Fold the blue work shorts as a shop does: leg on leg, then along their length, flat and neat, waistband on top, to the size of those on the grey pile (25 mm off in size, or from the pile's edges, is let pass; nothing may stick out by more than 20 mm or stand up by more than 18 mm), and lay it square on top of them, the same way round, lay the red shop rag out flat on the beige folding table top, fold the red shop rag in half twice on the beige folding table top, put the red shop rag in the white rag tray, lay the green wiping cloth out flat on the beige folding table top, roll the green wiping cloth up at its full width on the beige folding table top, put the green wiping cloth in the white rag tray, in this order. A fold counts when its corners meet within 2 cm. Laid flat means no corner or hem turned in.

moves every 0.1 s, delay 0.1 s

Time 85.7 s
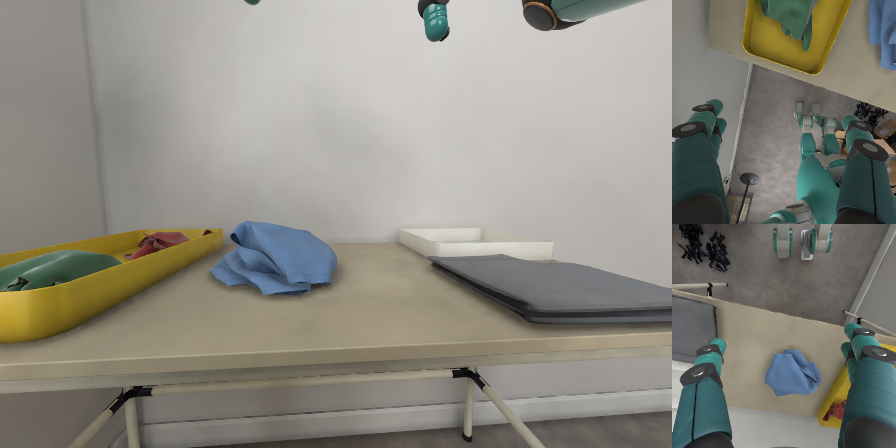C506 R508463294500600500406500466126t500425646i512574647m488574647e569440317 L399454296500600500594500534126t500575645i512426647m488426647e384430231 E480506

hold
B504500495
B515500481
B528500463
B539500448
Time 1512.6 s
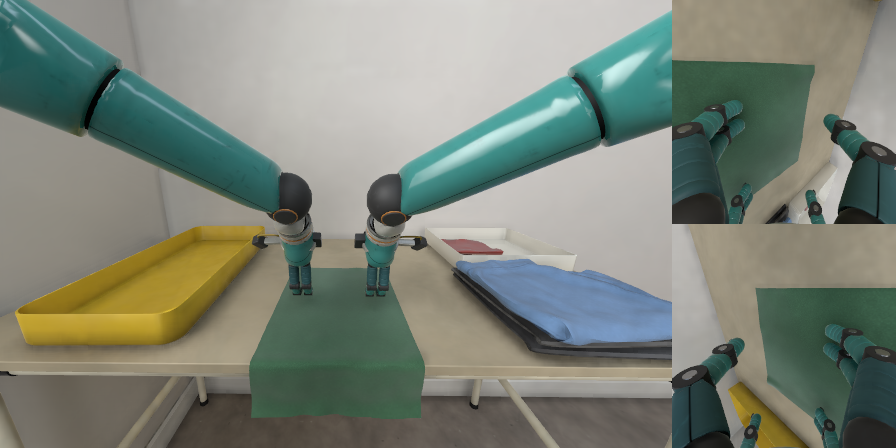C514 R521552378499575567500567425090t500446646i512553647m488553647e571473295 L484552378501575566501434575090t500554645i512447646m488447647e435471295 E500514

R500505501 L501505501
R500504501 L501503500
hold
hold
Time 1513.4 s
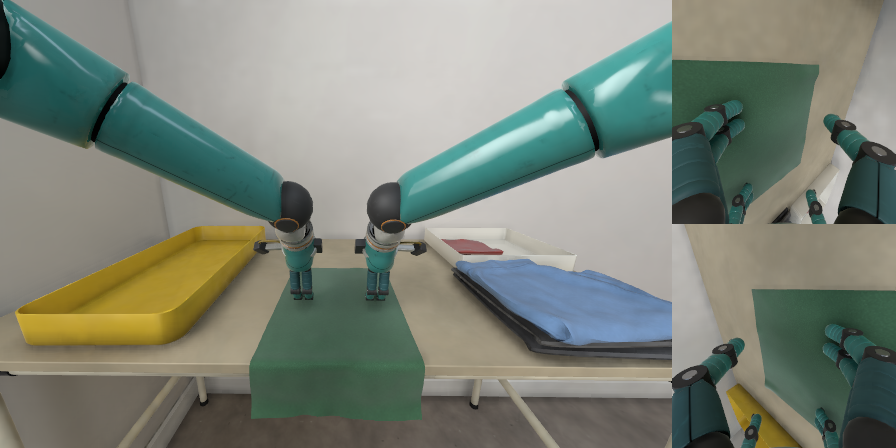C514 R521554378499575567500567425089t500446646i512553647m488553647e570476295 L484554378501575566501434575090t500554645i512447646m488447647e436473295 E500514

hold
Rm500501499
hold
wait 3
Rm500500501
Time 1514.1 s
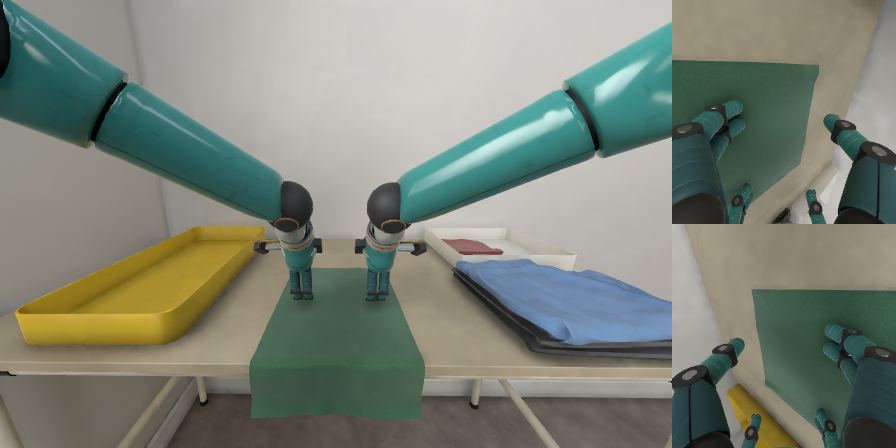C514 R521555378500575567500567425089t500446646i512553647m488553646e570476295 L484554378501575566501434575090t500554645i512447646m488447647e436473295 E500514

hold
hold
hold
hold
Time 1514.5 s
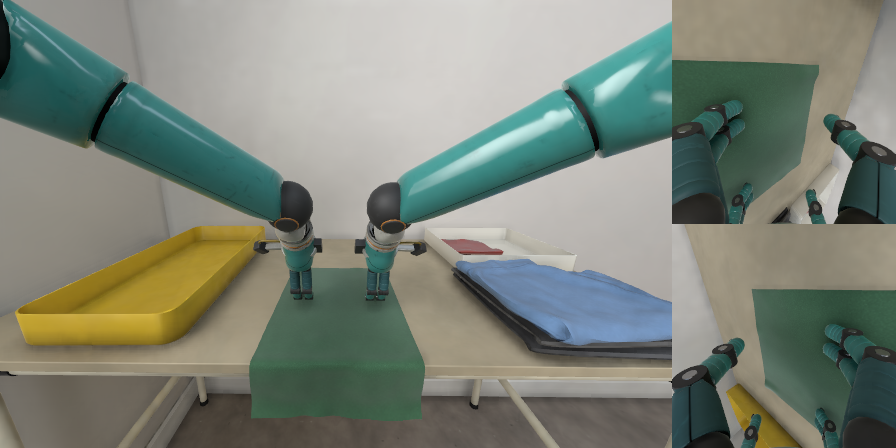C514 R521554378500575567500567425089t500446646i512553647m488553647e570476295 L484554378501575566501434575090t500554645i512447646m488447647e436473295 E500514

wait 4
Rm500501499
hold
L500501500
R499501500
L500501500
R500501501m500500501 L500501501
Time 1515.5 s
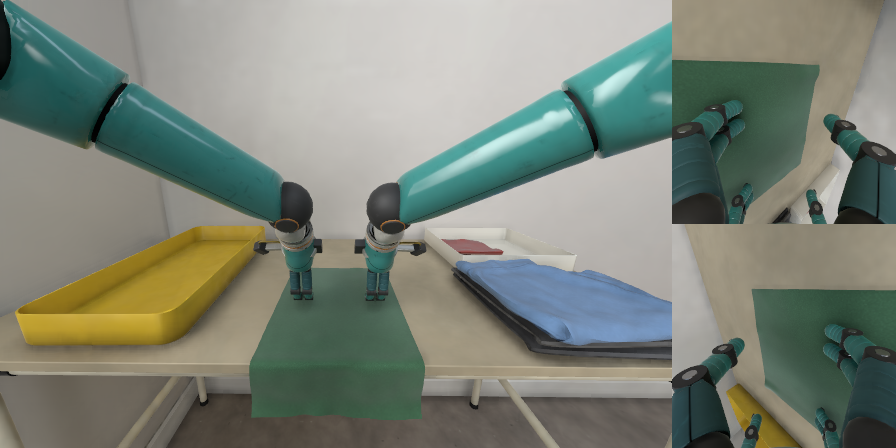C514 R521555378500574567500567426089t500446646i512553647m488553646e570476295 L484554378501575566501434575090t500554645i512447646m488447647e436473295 E500514

R500501502 L500501502
R500501503 L500501503
R500501505i500501500 L500501504
R501501506 L500501505
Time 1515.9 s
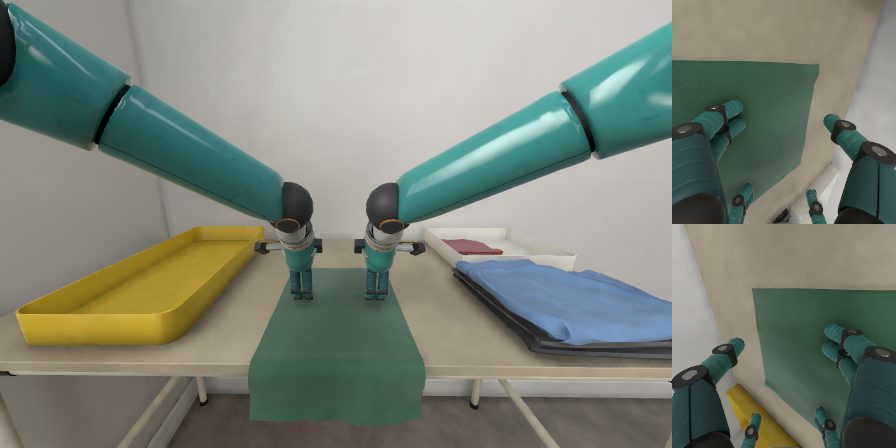C514 R521555379499575567500567425089t500446646i512552646m488552647e569476295 L484555379501575566501434575090t500554645i512447646m488447647e437474295 E500514

R501500507 L500501506
R501500508m500502500 L500501508m500499500
R500500509 L500501509i500499501
R500501509 L500501510
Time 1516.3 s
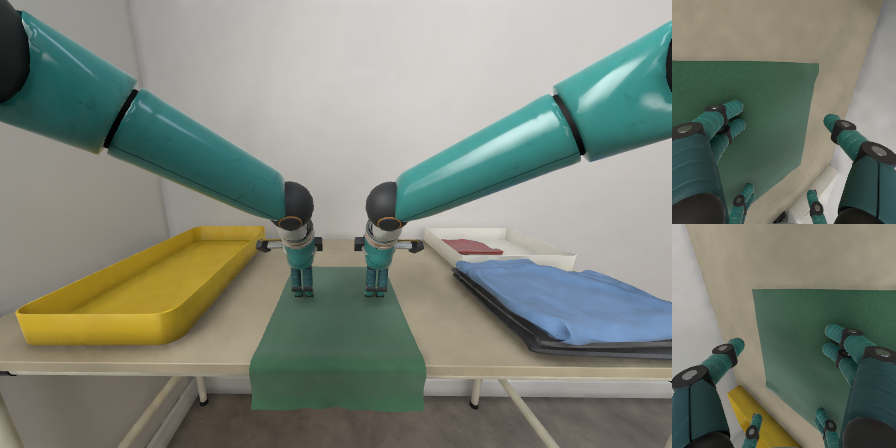C514 R521555382500575566500566425089t500446646i512553647m488552647e567477295 L484555382501575566501434575089t500554645i512448646m488448647e439475295 E500514

R500501510 L500501511m500498500
R500500512 L500501512
R500500511 L500501511
R500500509m500502499 L500501509
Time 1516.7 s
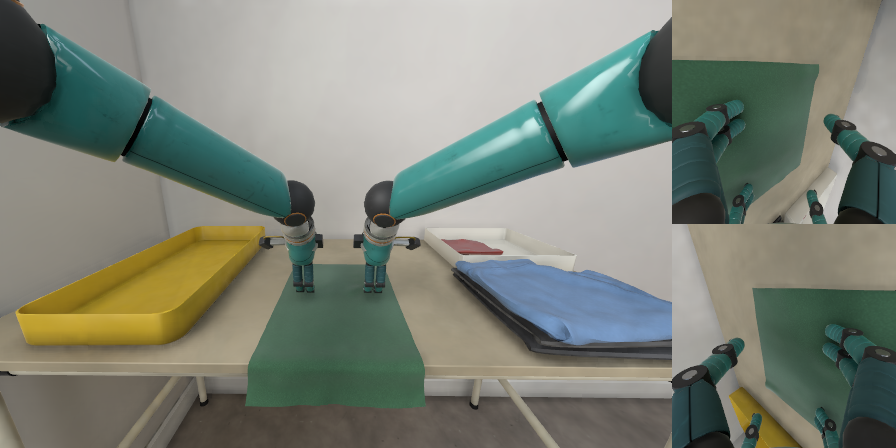C514 R521555387499575566500566425089t500446646i512553647m488553647e564479295 L484555387501575566501434575089t500554645i512448647m488447647e442478295 E500514

R501501506 L500501506i500498500
R500501503
L500501502i500498499
Rm500501500
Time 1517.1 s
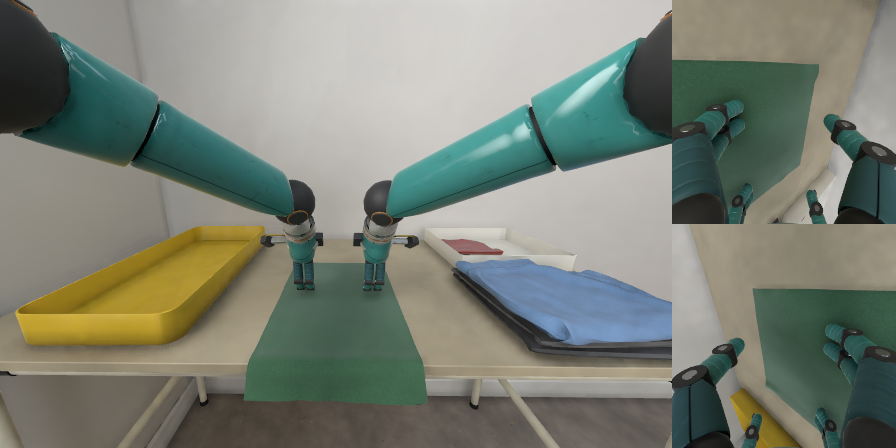C514 R521555388499575567500567425090t500446646i512553647m488553646e562480295 L484555389501575566501434575090t500554645i512448647m488447647e444479295 E500514

Li500498499
hold
Li500498500
hold
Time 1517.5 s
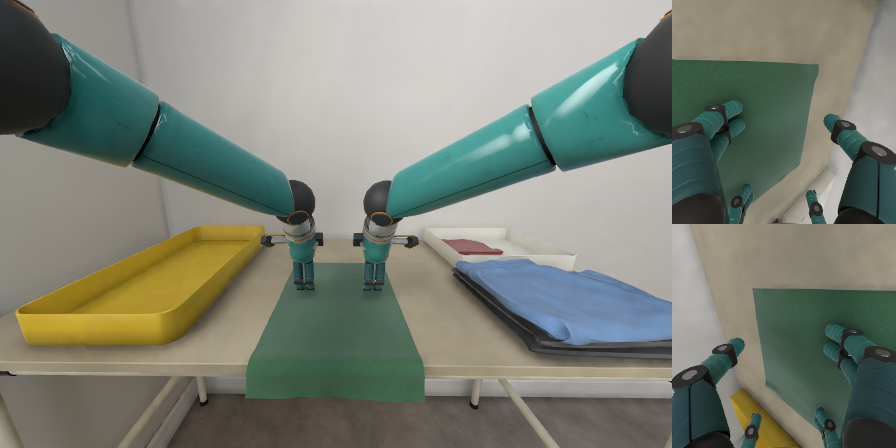C514 R521555388500575567500567425090t500446646i512553647m488553646e562480295 L484555389501575566501434575090t500554645i512447646m488447647e444479295 E500514

Rm500500501 Lm500498500
hold
hold
hold
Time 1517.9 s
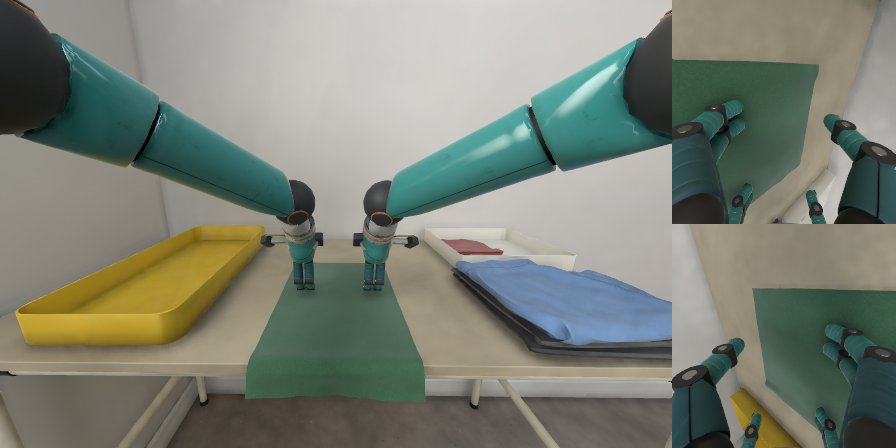C514 R521555388499575567500567425089t500446646i512553647m488553647e562480295 L484555389501575566501434575090t500554645i512447646m488447647e444479295 E500514

Rm500501500
hold
hold
hold
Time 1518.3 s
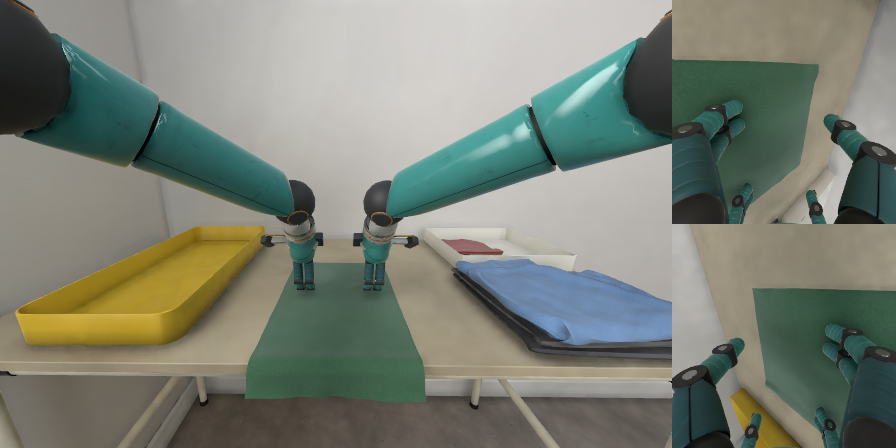C514 R521555388499575567500567425089t500446646i512553647m488553647e562480295 L484555389501575566501434575090t500554645i512447646m488447647e444479295 E500514

hold
Rm500502500
hold
hold
Rm500502499
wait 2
R500500502501500500500 L500501501501500500500
R500500503 L500501503502500500500
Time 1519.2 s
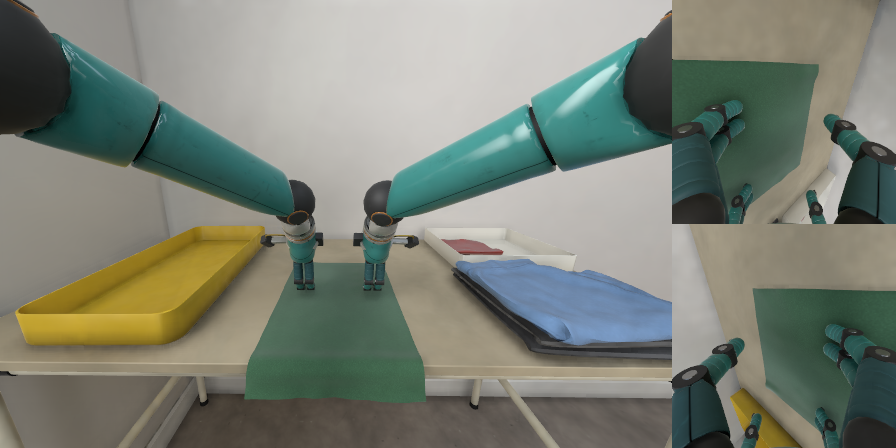C514 R521555389499575567500567425090t500446646i512553647m488553646e562480295 L484555389501575566501434575090t500554645i512447646m488447647e444479295 E500514

R500500505502500500500m500501500 L500501505502500500500
R500500506503500500500 L500501506503500500500
R500500506503500500500 L500501507504500500500
R500500507503500500500m500500501 L500501508504500500500i500499500
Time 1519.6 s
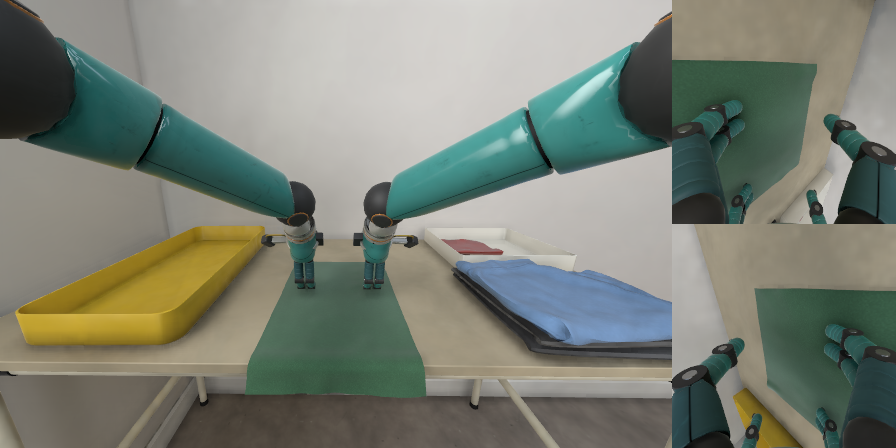C514 R521554390499573569500569427090t500446646i512553647m488554646e561481295 L484554390501573568501432573090t500554645i512447646m488447647e445480294 E500514

R500500508504500500500 L500501508503500500500
R499500507504500500500 L500501508503500500500
R500500507503500500500 L500501508504500500500
R500500507503500500500 L500501508504500500500i500499501
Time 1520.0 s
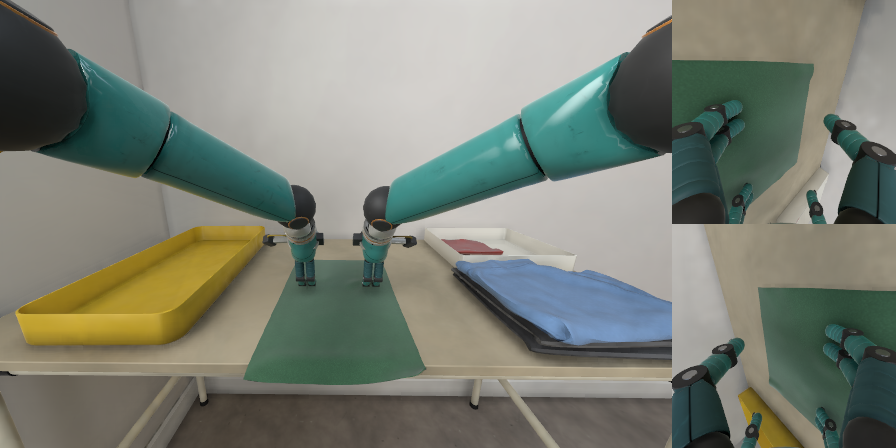C514 R521554393499569572499572431090t500446646i512553647m488553647e559483295 L484554394501570572501428570090t500554645i512447646m488447647e448482294 E500514

R500500507503500500500 L500501507503500500500
R500500506502500500500 L500501505502500500500
R500501504502500500500 L500501504502500500500i500499500
R500501501501500500500m500500499
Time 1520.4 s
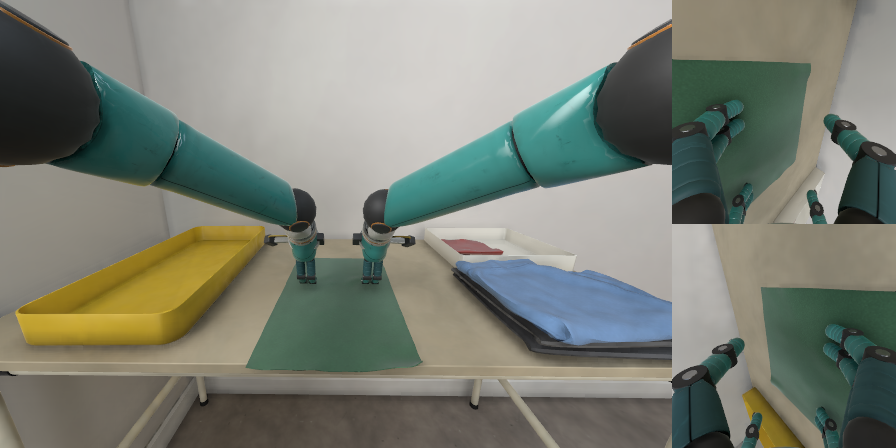C514 R521553396499566575499575434090t500446646i512553647m488553647e557484294 L484554396501567574501426567090t500554645i512447647m488447647e450484293 E500514

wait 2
Li500498499
Lm500499499
hold
R499501501
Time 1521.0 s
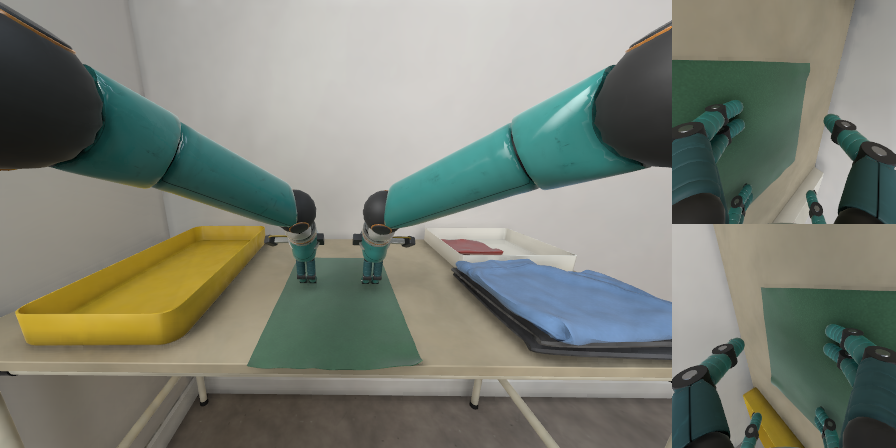C514 R521554396499566575499575434090t500446646i512553647m488553646e557485294 L484554397501566575501425566090t500554645i512447647m488447646e450485293 E500514

Lm500499500
hold
hold
R499499500 L499499500
R499497500 L498497499m500499501
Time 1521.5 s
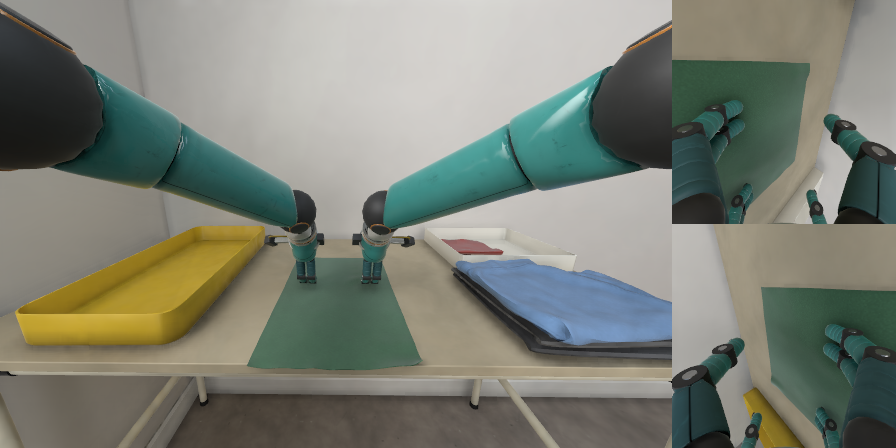C514 R521554397499566575499575434090t500446646i512553647m488553646e556485294 L484554397501566575501425566090t500554645i512447646m488447646e450485293 E500514

R499494500 L498494499
R499491497499500500500e504488503 L498490497499500500500i500501500m500501500e493486503
R499488490497500500500 L499488491497500500500
R500485484496500500500 L499485484496499500500m500501500
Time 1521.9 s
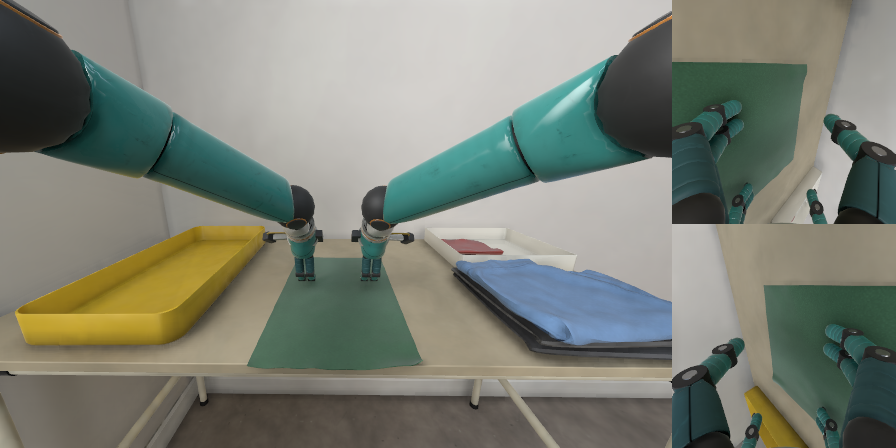C514 R520551396499566575500575434090t500446646i512553647m488553646e557482295 L483551396501566575501425566091t500554645i512446646m488446647e447481294 E500514

R500487476495500500500 L500487476495500500500
R500490472494500500500 L499489471494500500500
R500494470493500500500 L499494469493500500500
R500499469493500500500 L499499469492500500500
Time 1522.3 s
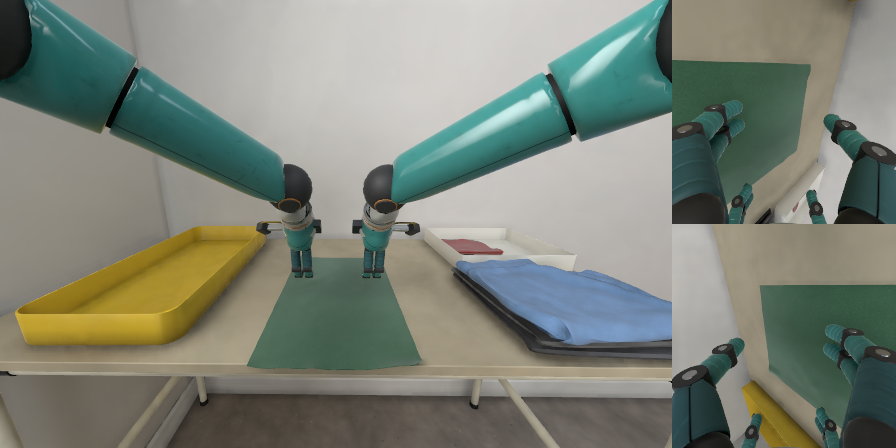C514 R520546386499571570500570429090t500446646i512553647m488553646e567472296 L483545386500571570501430571090t500554645i512447646m488447647e438470295 E500514

R501501468492500500500 L499502468492500500500e486484499
R502501467492500500500 L499502467492500500500
R502501465492500500500e514486497 L498501465492500500500
R502502464492500500500 L497501464492500500500
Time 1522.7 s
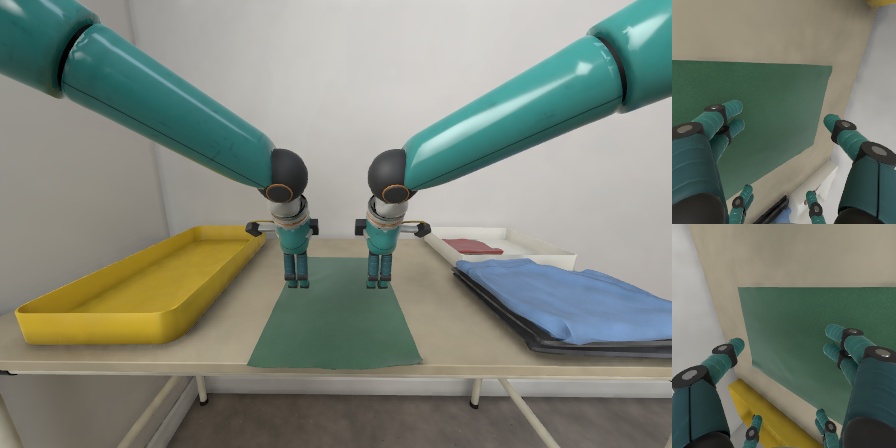C514 R521545371499578562500562422090t500446646i512553647m488553646e574466295 L483545371501579562501438579090t500554645i512447646m488447647e431463295 E500514

R502503464492500500500 L496502464492500500500
R501505465492500500500 L496504464492500500500
R501503467492500500500 L497503466492500500500
R501504468492500500500 L497503468492500500500
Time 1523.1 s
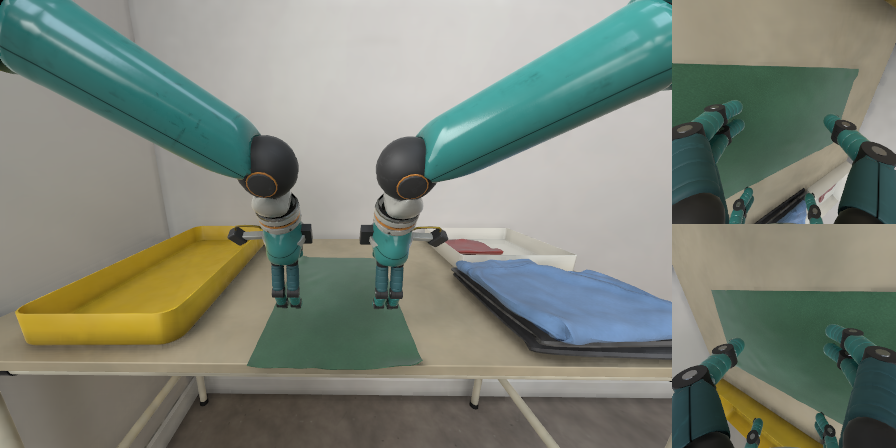C514 R521547355499585553500553415090t500446646i512553647m488553646e580462294 L481546355501585552500448585090t500554645i512447646m488447647e425458293 E500514

R502504470493500500500 L498504470493500501500
R503505471494500500500 L499506471494500501500e496495498
R503507472494500500500 L498507472494500500500
R502508473494500500500e504498499 L498508474494500500500
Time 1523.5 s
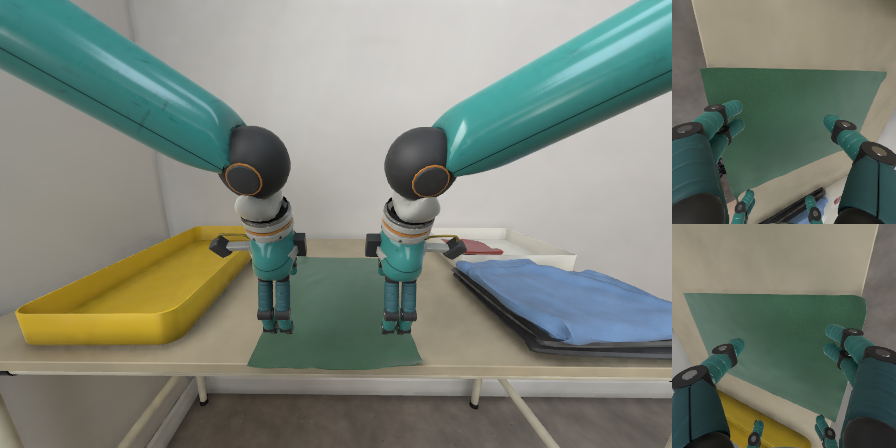C514 R522548341499590544500544410090t500446646i512553647m488553646e584461292 L480548341500590543501457590090t500554645i512447646m488447647e421456292 E500514

R501510475494500500500 L498510475494500500500
R500511477494500500500 L498511478495500500500
R500511480495500500500 L499511481495500500500
R500512483495500500500 L500513483495500500500
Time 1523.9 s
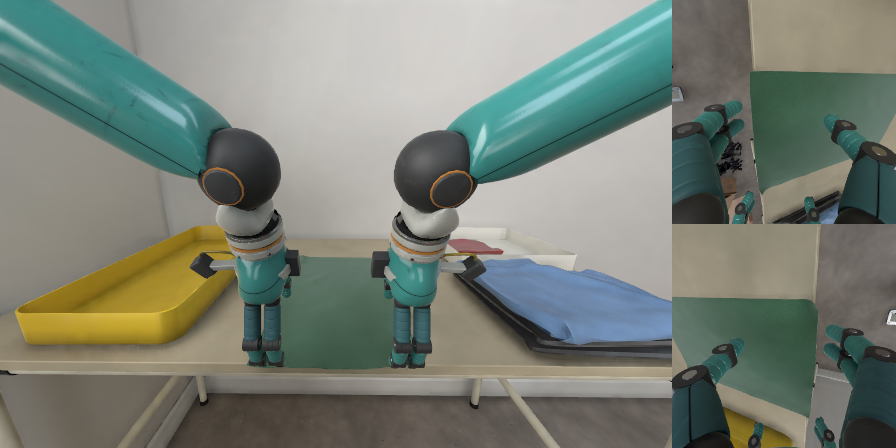C514 R523553330499593536500536407090t500446646i512553647m488553646e586461292 L480552330501593536501464593090t500554645i512447646m488447647e419457291 E500514

R499514485495500500500 L500515485495500500500
R499515486495500500500 L499516486495500500500
R500515489495500500500 L499515489495500500500
R500515493496500500500 L500514493496500500500
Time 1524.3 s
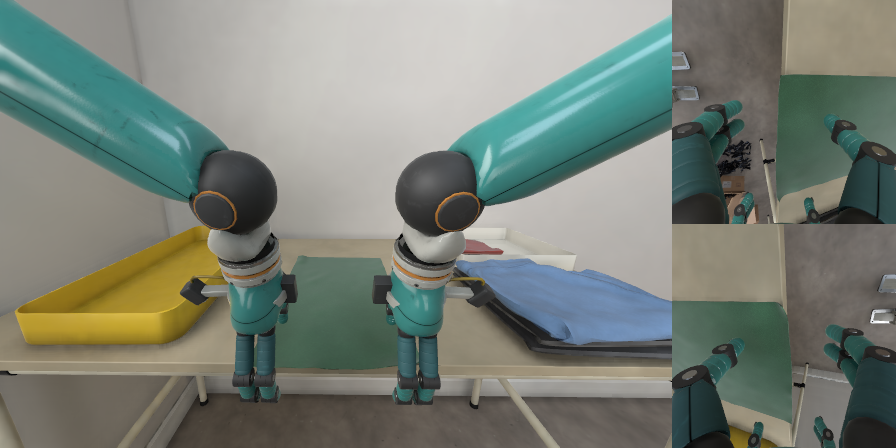C514 R523559323499596529500529404090t500446646i512553647m488553646e586464292 L479558323501596529501471596090t500554645i512447646m488447647e419460292 E500514

R500514496497500500500 L500513497497500500500e505505501
R500512497497500500500 L499511499497500500500
R501509499 L499509499
R501508499 L500508499
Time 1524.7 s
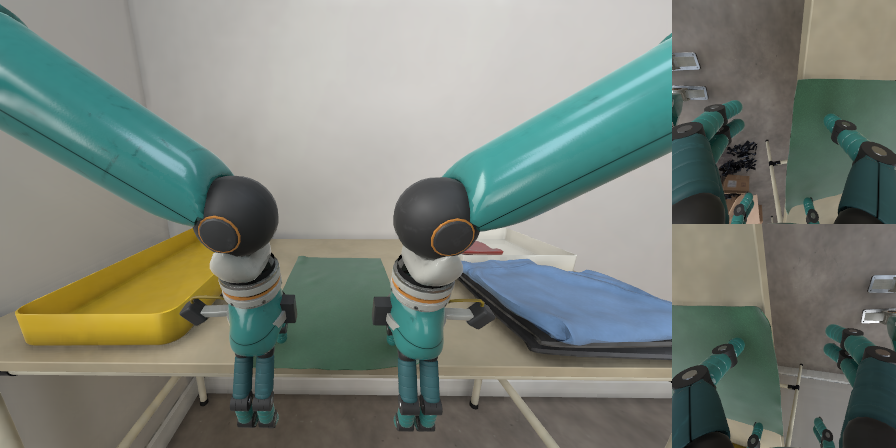C514 R523565320499597524500524403090t500446646i512553647m488553646e585468292 L479564321501597524501476597090t500554645i512447646m488447647e420463292 E500514

R500504501 L500504500
hold
L500501500
R501502500
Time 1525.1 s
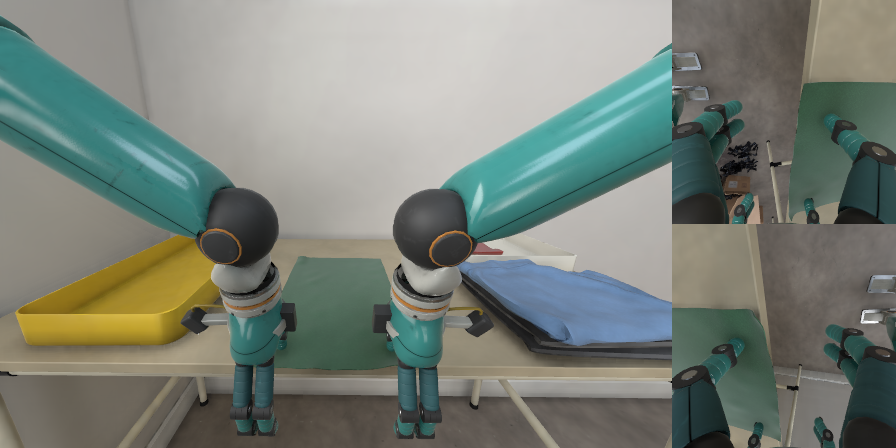C514 R523567320499597524500524403090t500446645i512553647m488553646e584469293 L479567321501597523501477597090t500554645i512447646m488447647e421465292 E500514

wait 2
L500501499
R501501498 L500501498
R501501497 L500500497
R501502496 L500500497
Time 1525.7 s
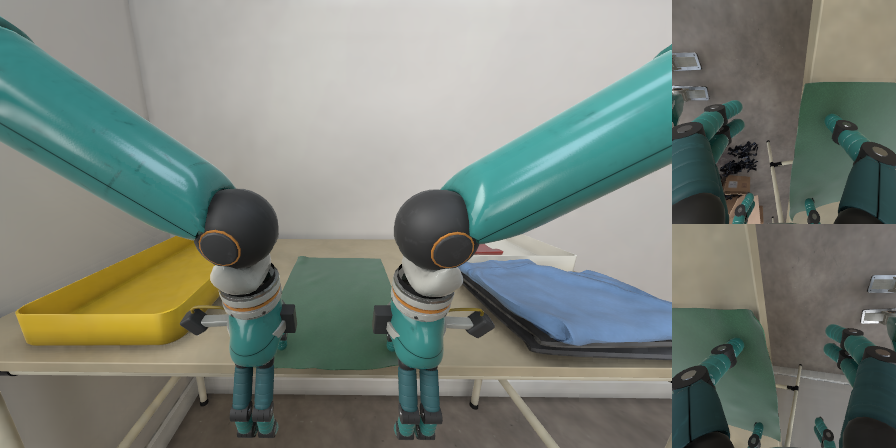C514 R523567320499597524500524403091t500445645i512553647m488553646e585469293 L479567320501597523501477597092t500555645i512447646m488447647e421465292 E500514

L500500497t500498501
R500501497 L499500497
hold
Rt500503500 Lt500497500
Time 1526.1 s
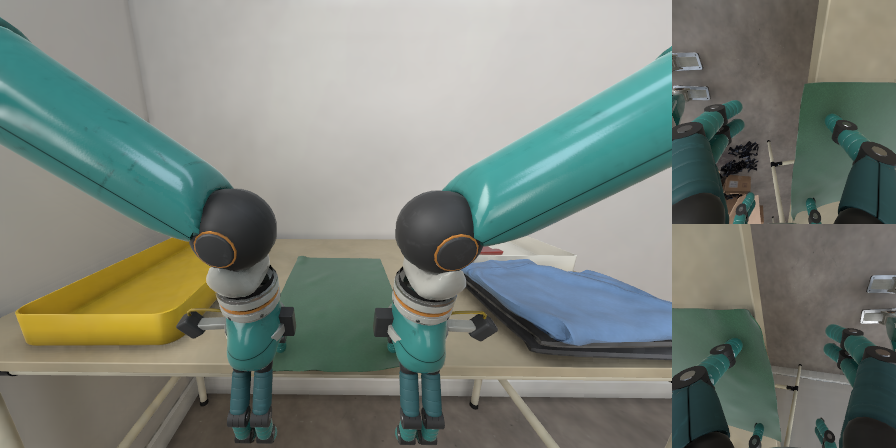C514 R523567319499597524500524403092t500444645i512553647m488553646e585470292 L479566319501597523501477597091t500555646i512447646m488447647e420465292 E500514

hold
Rt500504500
hold
R500501499500500500500t500503501
R501500497503500500500t500503501 L500499499503500501500
R501498497506500500500 L500498498507500500500
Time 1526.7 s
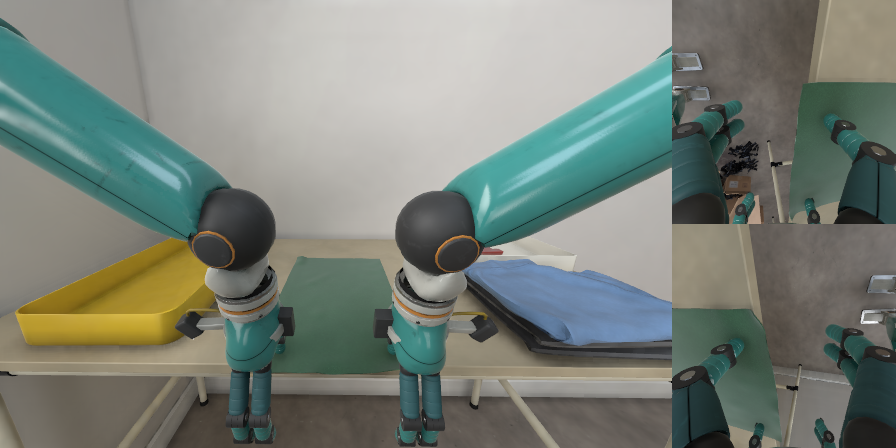C514 R523567319499597525500525403090t500446645i512553647m488553646e585470292 L479566319500597524501476597090t500554645i512447646m488447647e420465292 E500514

R500496499509500500500 L501496499510500500500t500500501
R500494503511500500500t500499500 L500495502511500500500t500501500
R500495509511500500500 L501495508511500499500
R500496514511500500500 L501496513510500499500
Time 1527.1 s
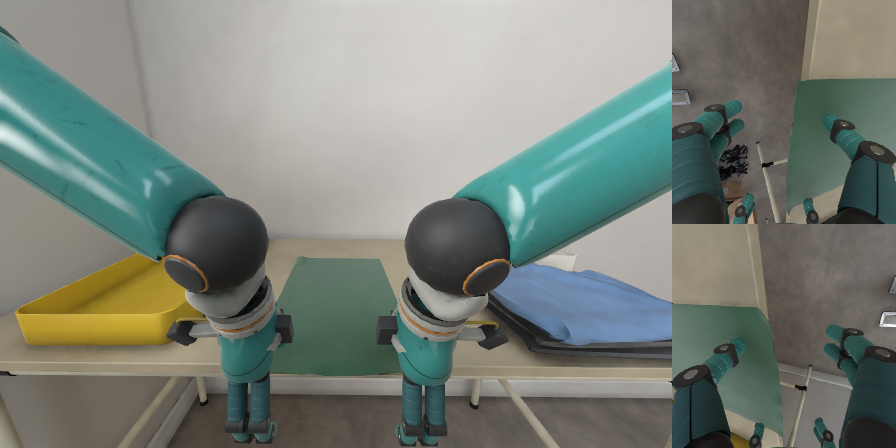C514 R523565319499592538500538408088t500448646i512553647m488553646e586470292 L479564319500592538501462592090t500553646i512447646m488447647e420465292 E500514

R499497514510500500500t500499500 L501497516510500500500
R500498514509500500500 L500498516509500500500
R500498514508500500500e496501502 L500498515508500500500
R500498514508500500500 L500498514508500500500
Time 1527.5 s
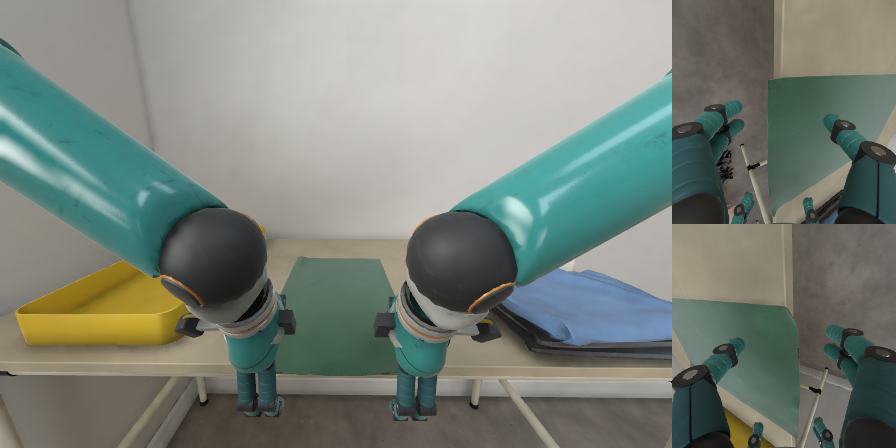C514 R523563326499586551500551414089t500447646i512553647m488553646e586472292 L479563326501586551501449586090t500554646i512447646m488447647e420467292 E500514

R499498513508500500500 L500498512508500500500
R500497511507500500500 L500496510507500500500
R501496508506500500500 L500496507506500500500
R501494505505500500500 L500494504505500500500
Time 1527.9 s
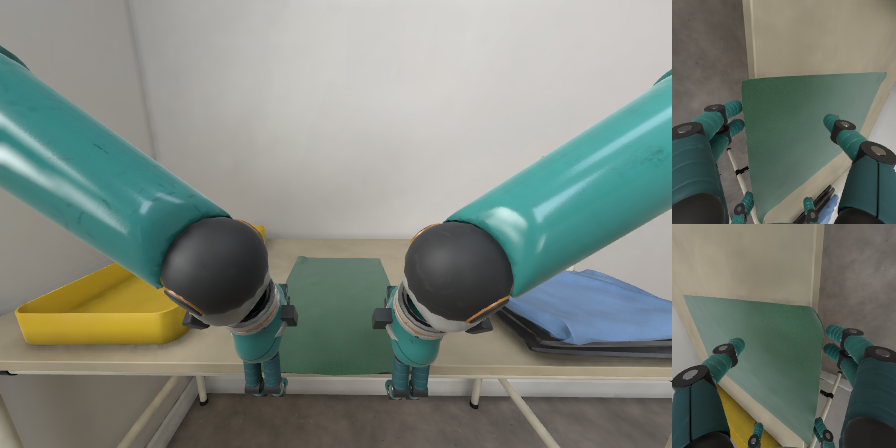C514 R523561332499579561500561421090t500447646i512553647m488553646e584472293 L479561332501580560501440580090t500554646i512447646m488447647e420468292 E500514

R500493502503500500500 L500493502503500500500
R500492501502500500500 L500492502502500500500
R500492501 L500493501
R499492501 L500493500
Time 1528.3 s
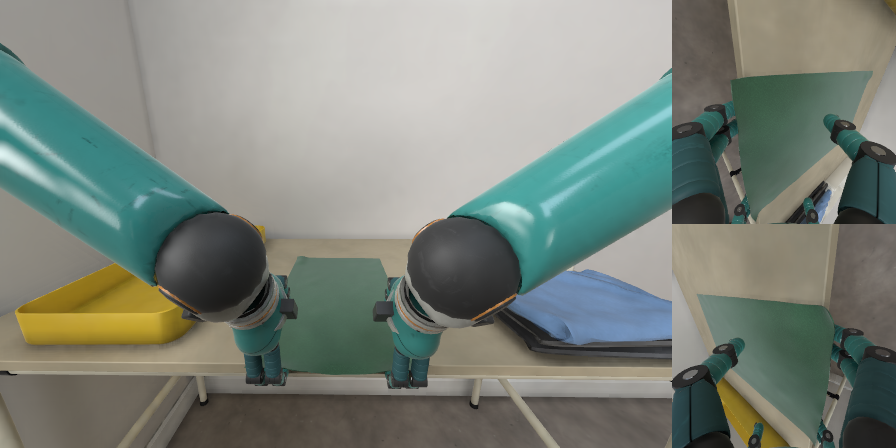C514 R523558333499577564499564423090t500447646i512553647m488553646e585471292 L479558333501577564501436577090t500554646i512447646m488447647e419468292 E500514

R500493501 L500492501
R500493501 L500492502
R500493502 L500493502
R500494503 L500494502
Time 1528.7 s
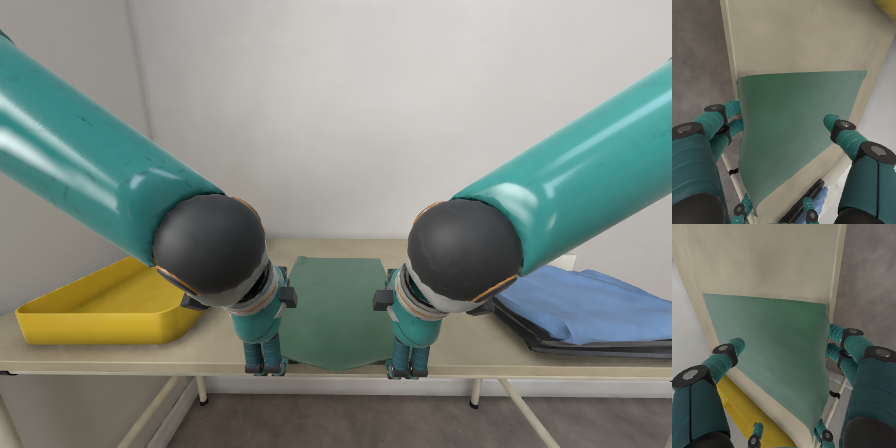C514 R523555333499577564499564423090t500447646i512553647m488553646e585469292 L479554333501577564501436577090t500554646i512447646m488447647e419465292 E500514

R501495503 L500494503
R501495504 L500495504
R501496504499500500500 L500496505499500500500
R501498504497500500500 L500498505498500500500
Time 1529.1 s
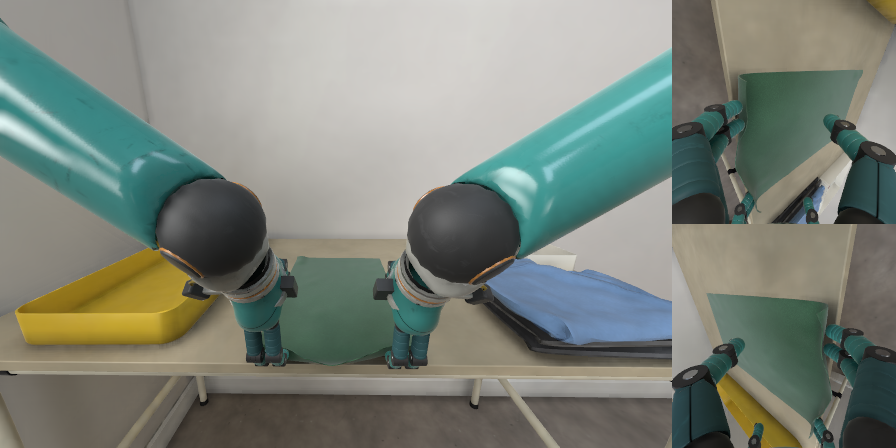C514 R523552335499577564499564423090t500447646i512553647m488553646e586467292 L479552335501577564501436577090t500554646i512447646m488447647e418463292 E500514

R500498505497500500500 L500499505497500500500
R500498506498500500500 L499499505497500500500
R501499506497500500500 L499499505497500500500e502494500
R501500505497500500500 L500500505497500500500
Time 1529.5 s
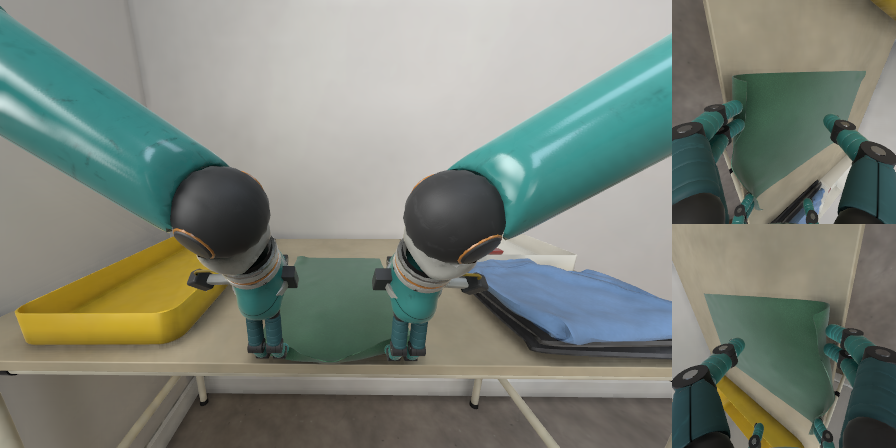C514 R524552337499579561499561421090t500447646i512553647m488553646e586465292 L479551337501580560501440580090t500554646i512447646m488447647e418461292 E500514

R501500505497500500500 L499501505497500500500
R501501505497500500500 L499501505497500500500
R501500504497500500500 L499500505497500500500
R501500503 L500501503
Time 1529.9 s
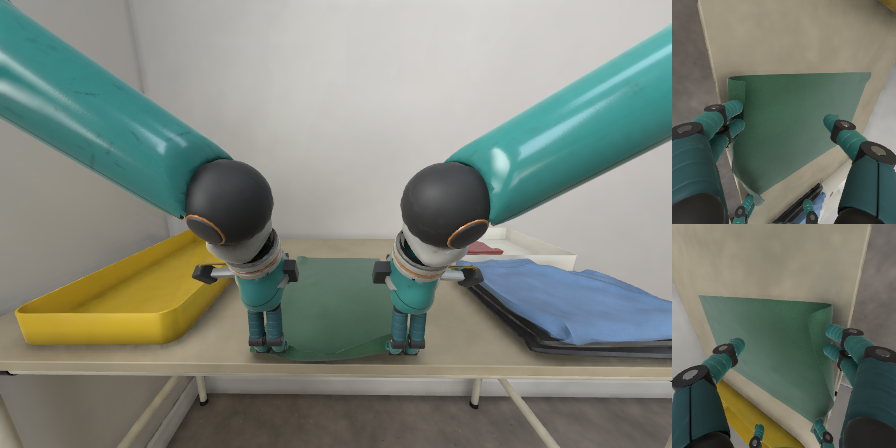C514 R524552339499582557500557418090t500447646i512553647m488553646e586464292 L479552339501582557501443582090t500554646i512447646m488447647e419460292 E500514

R501500502499500500500
hold
hold
hold
L500498499
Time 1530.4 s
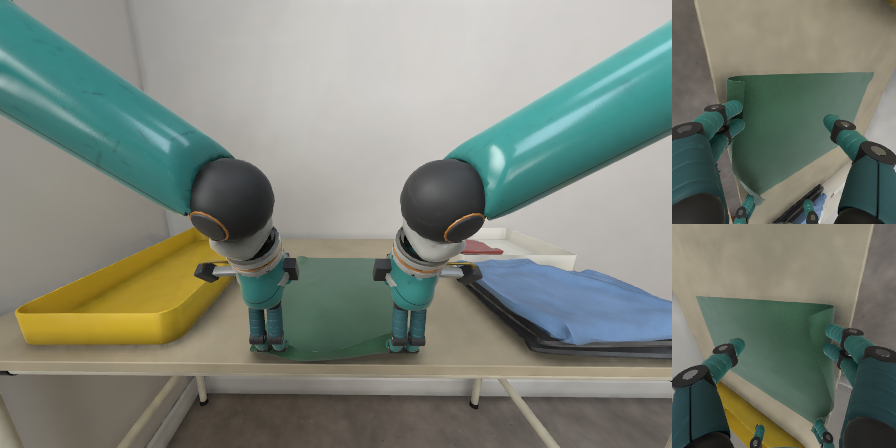C514 R524552340499583556500556417090t500447646i512553647m488553646e586464292 L479552340501583556501444583090t500554646i512447646m488447647e419460292 E500514

L501497497501500500500
L502496494502500500500
L502497492503500500500
L502498491503500500500
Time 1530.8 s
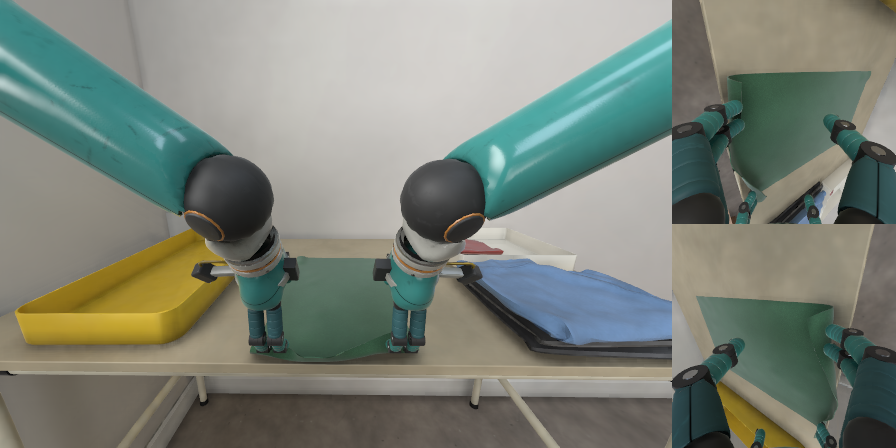C514 R524552340499583556500556417090t500447646i512553647m488553646e586464292 L479551338501582557501443582090t500554646i512447646m488447647e419459292 E500514

L501500489503500500500
L501502489503500500500
L502503490503500500500
L503506491503500500500
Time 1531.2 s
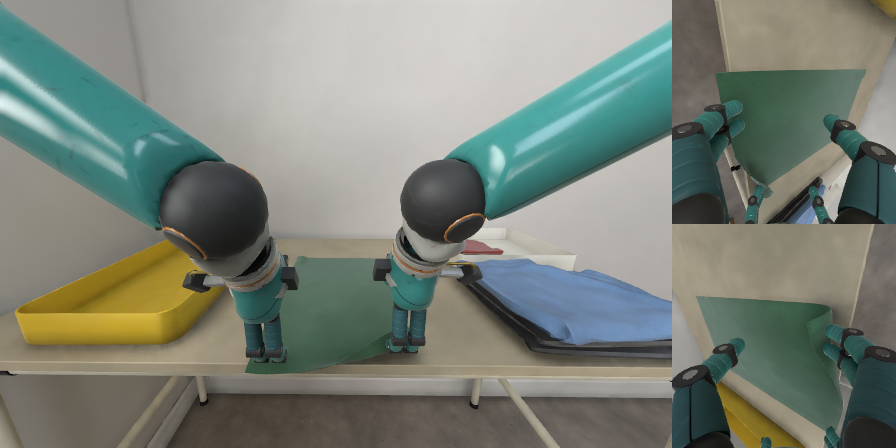C514 R524552340499583556500556417090t500447646i512553647m488553646e586464292 L480551333501579561501439579090t500554646i512447646m488447647e419460292 E500514

L503508494503500500500
L502510498
L501511501
L501509503
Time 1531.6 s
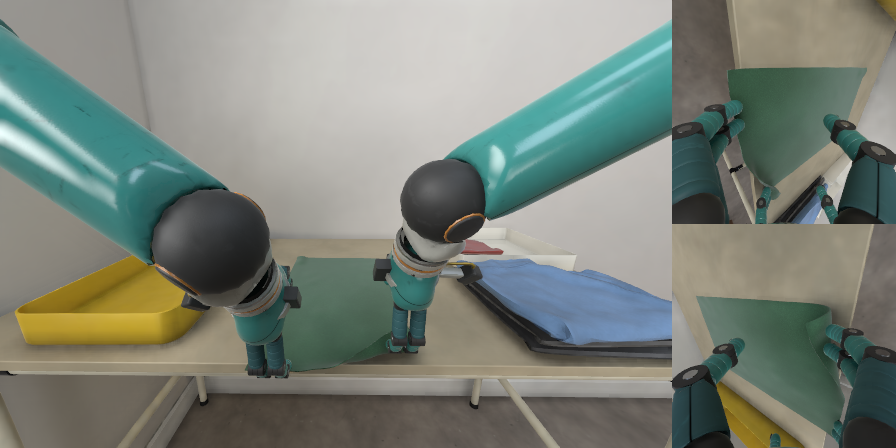C514 R524552340499583556500556417090t500447646i512553647m488553646e586464292 L481554331501577564501436577090t500554646i512447646m488447647e420464292 E500514

L501504505
L500499504
L500496502
L500495503
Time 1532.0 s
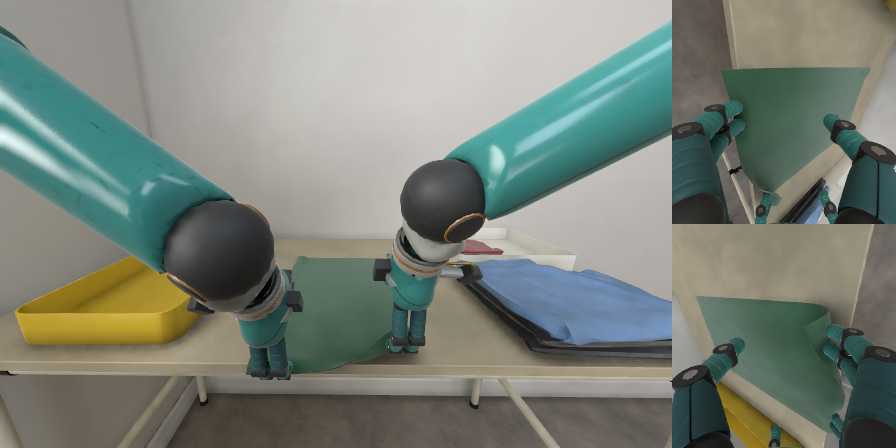C514 R524552340499583556500556417090t500447646i512553647m488553646e586464292 L481556333501577564501436577090t500554646i512447646m488447647e421466292 E500514

L500495504
L500496504
L500497504
L500498505499500500500
